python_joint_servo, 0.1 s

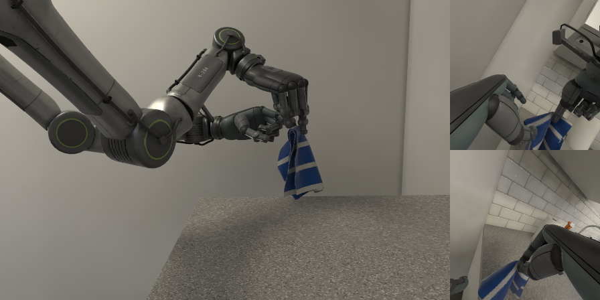R joints 42 -10 85 -60 -109 70, 719 -232 178, 16 -21 -96, 17 -96 24, 0, tips 17 46 149, 20 63 150, 8 54 74, -12 51 66, -26 50 60. L joints 38 -6 55 88 -46 -24, 753 -126 157, -8 -97 -24, -93 16 -34, 36, tips 18 -19 148, 18 -93 150, 7 -52 89, -12 -47 79, -25 -47 71. Torso joints 896. Camera 68 -789 309, 61 77 -20, 78 -63 -5
right.servo_j([0.733, -0.166, 1.480, -1.041, -1.905, 1.217])
right.gripper.move(0.000)
right.move_thumb(0.017, 0.046, 0.149)
right.move_index(0.020, 0.063, 0.150)
right.move_middle(0.008, 0.054, 0.074)
right.move_ring(-0.012, 0.051, 0.066)
right.move_little(-0.026, 0.050, 0.060)
left.servo_j([0.663, -0.112, 0.969, 1.531, -0.807, -0.411])
left.gripper.move(0.036)
left.move_thumb(0.018, -0.019, 0.148)
left.move_index(0.018, -0.093, 0.150)
left.move_middle(0.007, -0.052, 0.089)
left.move_ring(-0.012, -0.047, 0.079)
left.move_little(-0.025, -0.047, 0.071)
torso.move(0.896)

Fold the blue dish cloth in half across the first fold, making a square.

right.move_thumb(0.021, 0.075, 0.137)
right.move_index(0.024, 0.035, 0.139)
right.move_ring(-0.012, 0.052, 0.066)
left.servo_j([0.670, -0.125, 0.921, 1.529, -0.795, -0.346])
left.move_thumb(0.018, -0.018, 0.148)
